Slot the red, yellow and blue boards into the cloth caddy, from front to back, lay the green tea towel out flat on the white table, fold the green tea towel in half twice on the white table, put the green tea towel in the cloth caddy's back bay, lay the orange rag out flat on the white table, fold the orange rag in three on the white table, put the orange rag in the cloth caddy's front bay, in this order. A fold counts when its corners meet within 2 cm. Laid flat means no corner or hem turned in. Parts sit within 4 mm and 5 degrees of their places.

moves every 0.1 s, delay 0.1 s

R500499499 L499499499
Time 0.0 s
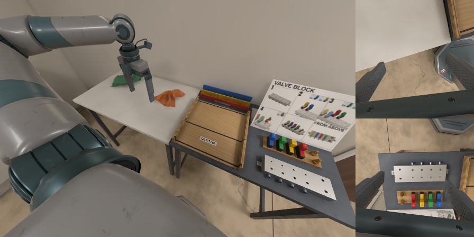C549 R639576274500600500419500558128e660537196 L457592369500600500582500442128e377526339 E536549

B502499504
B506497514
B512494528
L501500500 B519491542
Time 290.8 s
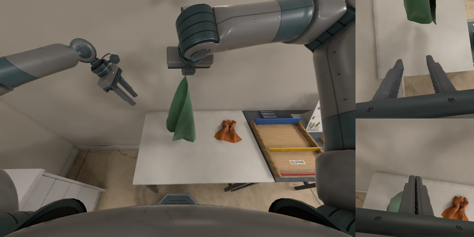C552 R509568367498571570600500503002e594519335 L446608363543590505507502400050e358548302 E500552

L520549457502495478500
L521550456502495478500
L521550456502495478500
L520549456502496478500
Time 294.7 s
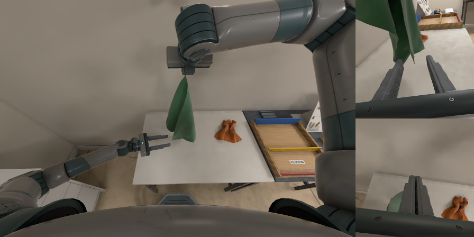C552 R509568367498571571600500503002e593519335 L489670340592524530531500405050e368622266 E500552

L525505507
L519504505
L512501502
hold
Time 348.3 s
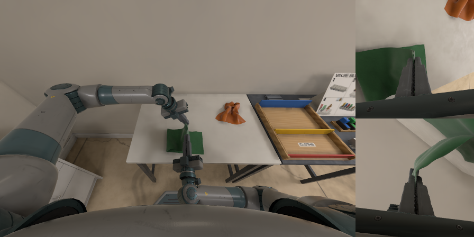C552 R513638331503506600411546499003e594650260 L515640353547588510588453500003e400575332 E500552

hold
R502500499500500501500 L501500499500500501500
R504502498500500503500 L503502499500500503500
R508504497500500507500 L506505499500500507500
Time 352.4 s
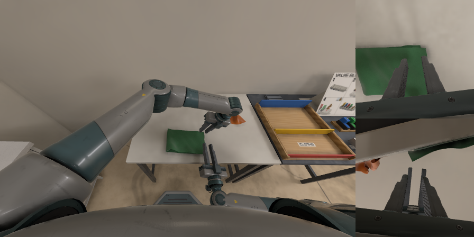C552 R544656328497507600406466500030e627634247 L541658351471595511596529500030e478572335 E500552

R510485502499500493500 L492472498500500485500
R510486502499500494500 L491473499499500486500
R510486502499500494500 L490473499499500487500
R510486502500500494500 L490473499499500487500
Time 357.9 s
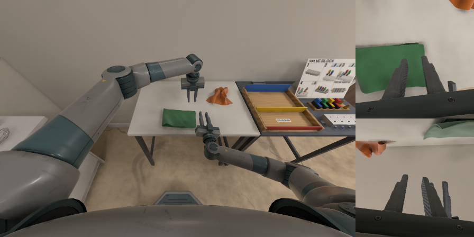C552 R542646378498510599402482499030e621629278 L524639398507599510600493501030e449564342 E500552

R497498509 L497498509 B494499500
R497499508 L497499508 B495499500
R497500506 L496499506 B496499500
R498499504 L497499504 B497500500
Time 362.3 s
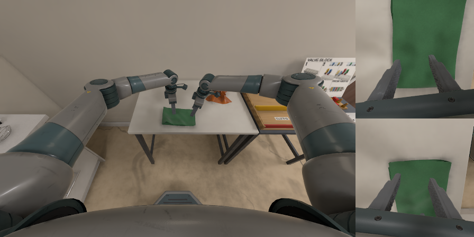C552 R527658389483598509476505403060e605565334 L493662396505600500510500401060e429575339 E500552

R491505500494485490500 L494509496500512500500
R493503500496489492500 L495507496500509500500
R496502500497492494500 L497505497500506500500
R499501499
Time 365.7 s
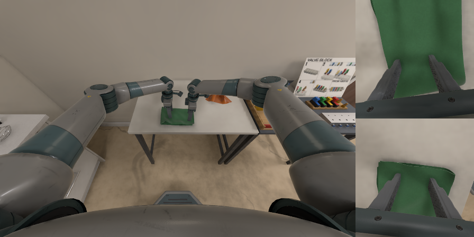C552 R522672390495600500495500400060e586572339 L487672396506600500495500400060e426580337 E500552

hold
R500500498 L499501498
R500500496 L499501496499499500500
R500500493 L499501493
R500501490500499500500 L499501490
R500501487 L499501485
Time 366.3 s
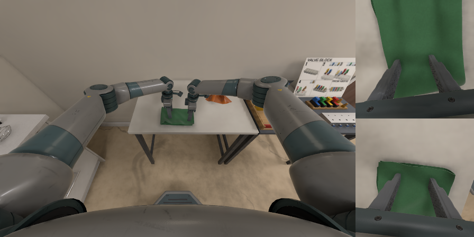C552 R522672389495600500495500400060e586572339 L487672396506600500495500400060e426580337 E500552

R500501484 L499502482500499500500
R500500481 L499502479
R500500479500499500500 L499501478499499500500
R500499478e508498498 L500500477
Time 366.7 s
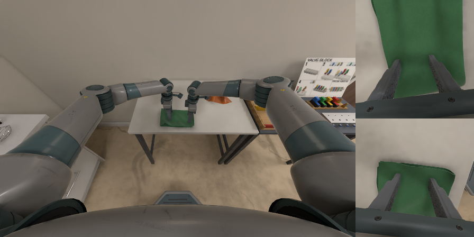C552 R522672385495600501496500400060e589571338 L487672391506600500496501400060e422580337 E500552

R500499478 L500500477499499500500
R500500479 L499500477499499500500
R500500480499499500500 L498501477
R500500481 L498501477499499500500
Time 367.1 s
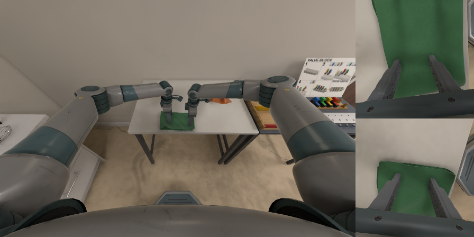C552 R522672379495600501497501400060e592571338 L487672385506600500497501400060e418581336 E500552

R500501482 L498500478
R500501483500499500500 L499500481499499500500e495500499
R500501485 L500500484
R499500489 L500500489
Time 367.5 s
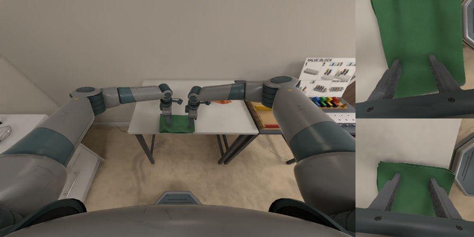C552 R522672373495600500498500400060e594571337 L487672379506600500498501400060e414581334 E500552

R499500492 L500500492
hold
hold
hold
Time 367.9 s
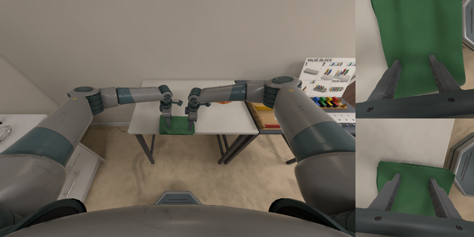C552 R521672371495600500498500400060e595570337 L487672376506600500498500400060e413581334 E500552

hold
R499497499 L500496498
R499493499 L500491498
R499486499e500491502 L500483498499499500500
R500481499 L500476499
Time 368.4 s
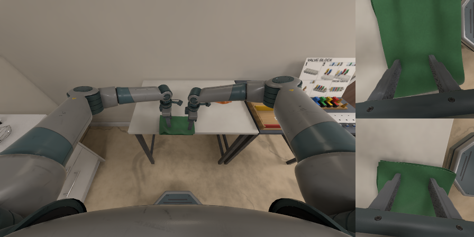C552 R521671370495600500498500400060e595570337 L487671376506600500498500400060e412580334 E500552

R501481499 L500477499
R501485499 L500481499
R500490499 L501488499
hold
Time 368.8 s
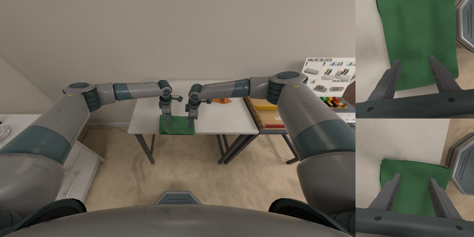C552 R521665370495600500498500400060e597566337 L487664376506600499499499400060e411577335 E500552

hold
hold
hold
R501498499 L499498497502500501474
R501498500 L498497495504500501500
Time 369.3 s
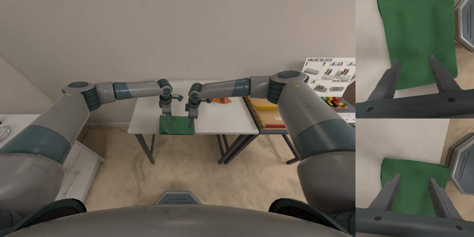C552 R521665370495600500498500400060e597565337 L487663376506600499499499400060e411576335 E500552

R501497500500500501500 L496496491509500501500
R502496500 L496494486513500501500
R502494499 L494492481518499502500e481494495
R502494499 L494491477521499502500
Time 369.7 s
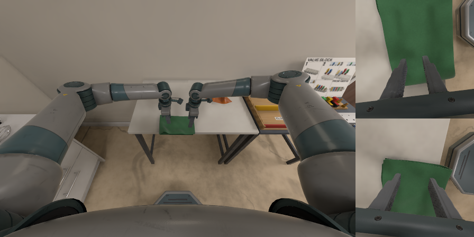C552 R522664371494600500498500400060e597565337 L486662373504599509499509400034e408575334 E500552

R503494499 L494490476523499502500
R504494499 L494489476524499502500
R504494499 L493490475524499502500
R503494499 L494491474524499501500
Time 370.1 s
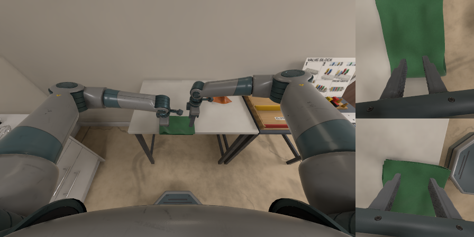C552 R523662371494600500498500400060e599564337 L484659366501594534500534406034e402574332 E500552

R502494499 L494494474524499501500
R501495499 L495497475524500500500
R501496499 L496499476524500500500e508528494
R501496499 L497502475524500500500
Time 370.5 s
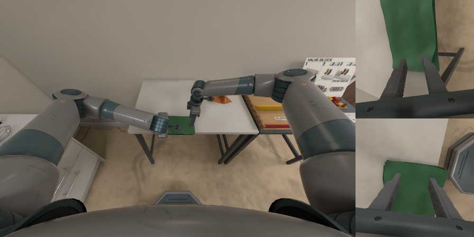C552 R524661371494600500498500400060e600563336 L482658358500582557500557418034e401580330 E500552

R501497499 L497504474525500500500
L497506474525500500500
R501498499 L497506473525500500500
R501498500 L497506474525500499500e514546481
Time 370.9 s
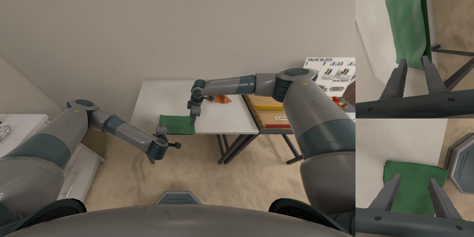C552 R524660371494600500498500400060e600563336 L481659351499564577499577436034e404591327 E500552

L498505476525500499500e511548475
R501498499 L497505478525500499500e507550470
R500498498 L496509479525500500500e505550466
L496513479524500500500e503549463
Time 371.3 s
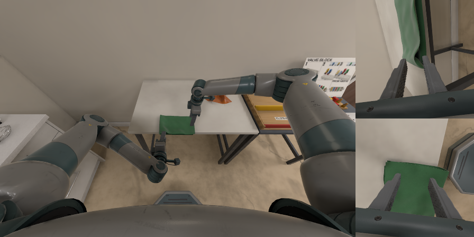C552 R524660371494600500498500400060e600563336 L480662344500541591500591459034e408607321 E500552

R500498499 L496514483523500500500e502543464
R501498499 L497514487520500500500e501535468
L498510491516501500500e500526474
R501498499 L498507494511501500500
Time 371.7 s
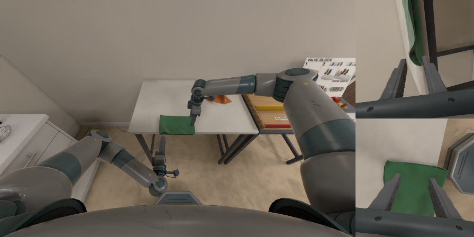C552 R524660371494600500498500400060e600563336 L479666339499518598500598482034e410621310 E500552

L499504496
L499502498503500500500
hold
hold
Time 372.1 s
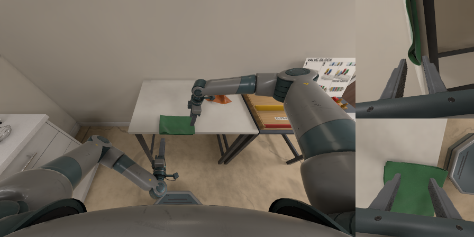C552 R524659371494600500498500400060e600562336 L478668338500511599500599489034e410625305 E500552

L500499499
hold
Le497501498
L500499500
L500498502e493503494
L500497506e492502493
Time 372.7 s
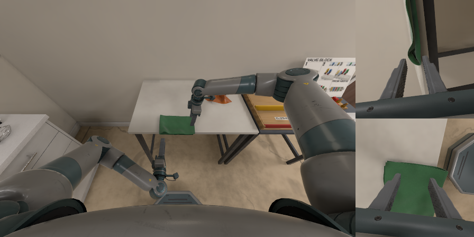C552 R524659371494600500498500400060e600562336 L478668338500511599500599489034e409626304 E500552

L500496510501500500500e491502493
L501495513e490501493
L501493516e488502491
L502492517501500500500e487503489
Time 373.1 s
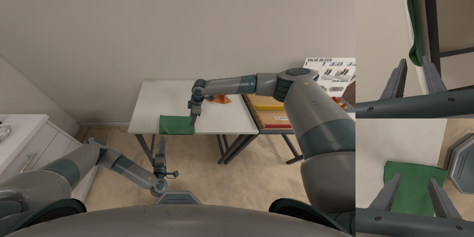C552 R524659371494600500498500400060e601562336 L479667341500510599500599490034e407627302 E500552

L502492519e488504488
L503493519502500499500e490505488
L502494519e490505488
L501496519e491505487
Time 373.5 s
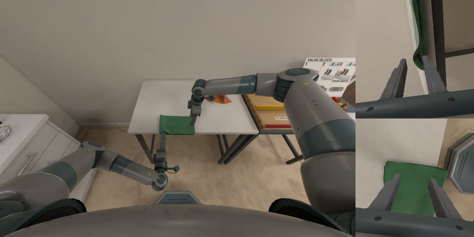C552 R524659371494600500498500400060e601562336 L479665347499509600500600491034e403628298 E500552

L500497520e491505488
L500498520
L499498521
L499499520
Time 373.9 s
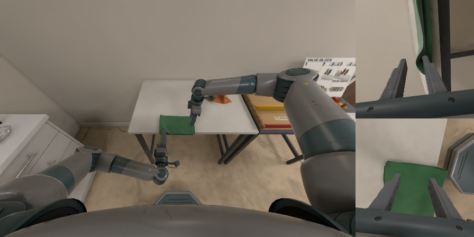C552 R524659371494600500498500400060e601562336 L479664354499508600501600492034e401630295 E500552

L499499520
L500499517
L500499514
L500499510
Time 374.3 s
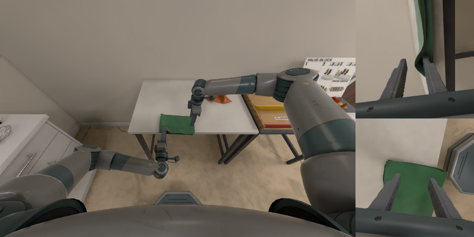C552 R524659371494600500498500400060e601562336 L479664360499508600501600492034e401629296 E500552

L499499507
hold
hold
hold
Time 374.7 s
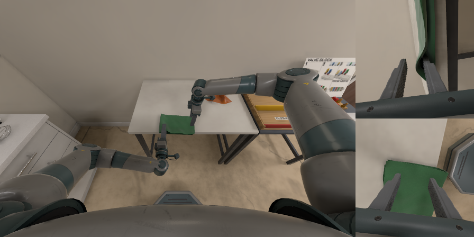C552 R524659371494600500498500400060e601562336 L479664363499508600501600492034e401628297 E500552

hold
L500499499500500500466
hold
hold
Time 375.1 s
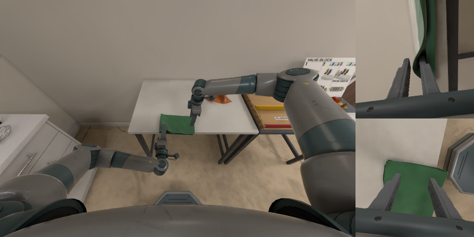C552 R524659371494600500498500400060e601562336 L479664363499508600501600492005e400628297 E500552

hold
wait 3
L498498498
L495498497
L493498495
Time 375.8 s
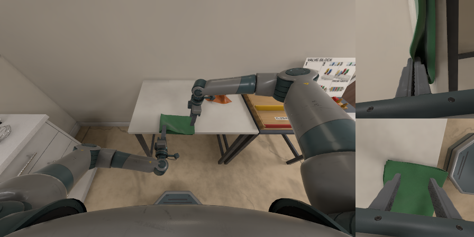C552 R524659371494600500498500400060e601562336 L479664363499508600501600492002e400628297 E500552

L492498494
L492498494
L493498495
hold
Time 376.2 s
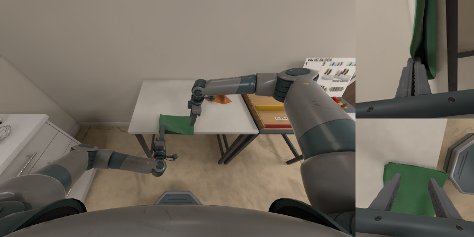C552 R524659371494600500498500400060e601562336 L476664362500509600501600492002e398627296 E500552

hold
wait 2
L500499500500499501500
L500500502500498501500
L499501504500497501500
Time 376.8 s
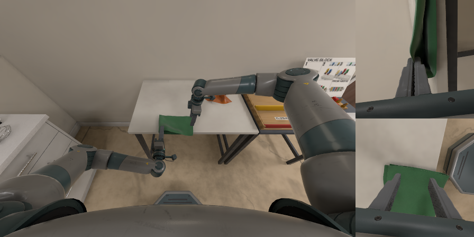C552 R524659371494600500498500400060e601562336 L475664361499508600500600492002e397627295 E500552

L499502504500497500500
L499501503500497500500
hold
hold
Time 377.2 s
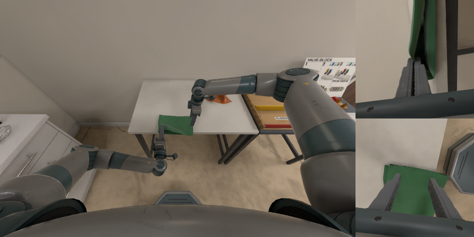C552 R524659371494600500498500400060e600562336 L475664363496508600500600491002e399628296 E500552

hold
hold
R499499498501499499480
R499498497504499499500
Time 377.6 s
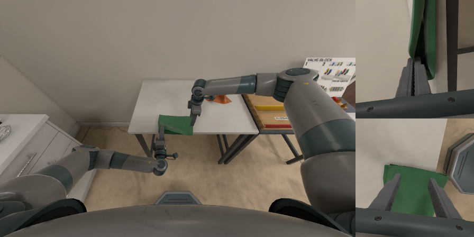C552 R524659371494600500498500400060e601562336 L475664363495509600500600491002e399628296 E500552

R499498494508500499500
R499498491513500499500
R500498488517500498500
R500497486520500498500e505497498
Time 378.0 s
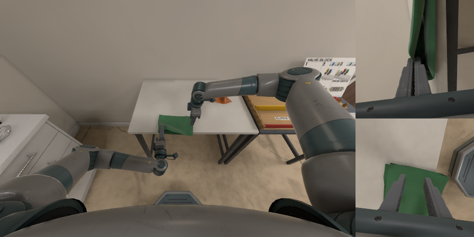C552 R524659369496599510499509400040e602562336 L475664363495509600500600491002e399628296 E500552

R499495485522500498500
R498495485523499498500
R498495484524499498500
R499496483524499498500
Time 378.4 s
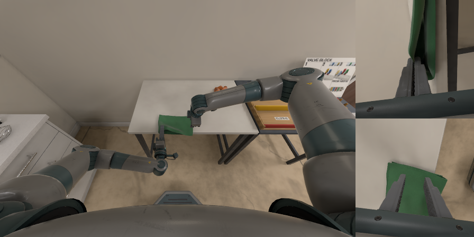C552 R524658365498594533500533406040e603562335 L475664363495509600500600491002e399628296 E500552

R498497482524500498500
R498498482524500498500
R497500482524500499500e484532500
R498501482524500500500
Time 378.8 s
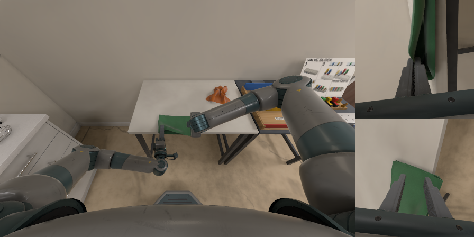C552 R524658360500583556502556417040e602569335 L475664363495509600500600491002e399628296 E500552

R498503482524500500500
R498506480524500500500
R498507480525500500500e481552489
R498507479525500501500e485558482
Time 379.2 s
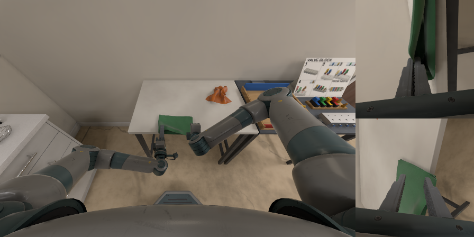C552 R524660354500566576502576434040e596581334 L475664363495509600500600491002e399628296 E500552

R499506480525500501500e489560477
R499506480524500501500e492559473
R499507482524500500500e492557470
R499508483524500500500e494554467
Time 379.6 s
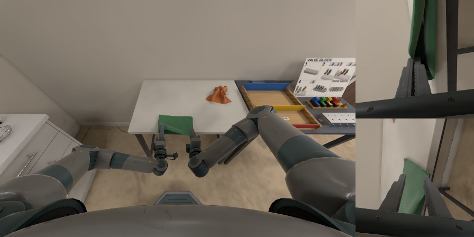C552 R523662349499543590501590457040e592599328 L475664363495509600500600491002e399628296 E500552

R499510485525500500500e498554462
R500511487525500500500e501551459
R500514489525500500500e500547460
R500515491524499500500e497541461
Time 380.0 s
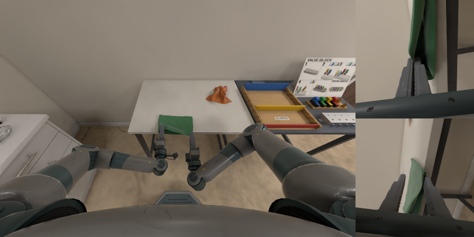C552 R523665345500518598500598482040e591616317 L475664363495509600500600491002e399628296 E500552

R499517493524499500500e494538463
R499518495524499500500e491535463
R499517496522499500500e491532465
R499514497519499500500e491528467
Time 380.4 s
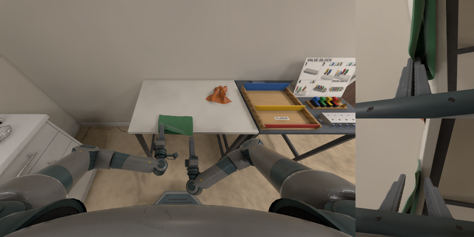C552 R523671343499492600500600508040e589629305 L475664363495509600500600491002e399628296 E500552

R499510498514499500500
R500507498510500500500e496515480
hold
hold
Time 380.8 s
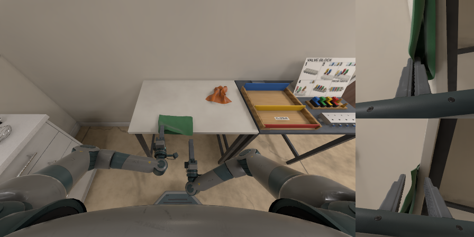C552 R522674343499476597500597524040e586637296 L475664363495509600500600491002e399628296 E500552

hold
hold
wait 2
R500499500e502501498
R500498502
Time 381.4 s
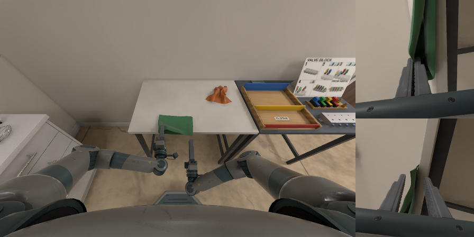C552 R523675343499475597500597525040e586638294 L475664363495509600500600491002e399628296 E500552

R499497504e505502494
R499496507
R498495510e505501495
R498494513
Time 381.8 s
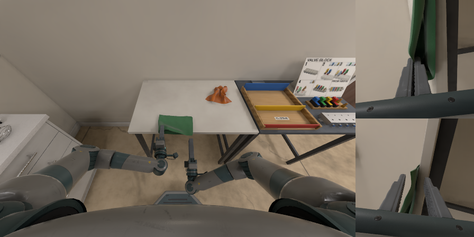C552 R522674345499475597500597525040e588638293 L475664363495509600500600491002e399628296 E500552

R498494515501500500500e505500497
R499494517
R500495517e505500497
R501497517
